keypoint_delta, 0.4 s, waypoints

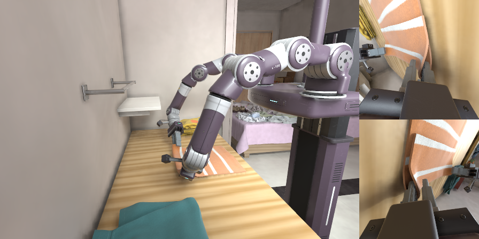R -22 394 934, 11 63 -77, 51 -70 -50, 16. L 15 395 683, -12 64 76, -33 70 -64, 16. Base. Camera 1212, -1 26 96, 100 3 0

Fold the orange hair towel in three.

R504495505500500499500500499 L505495497499500501500500501 B500500500
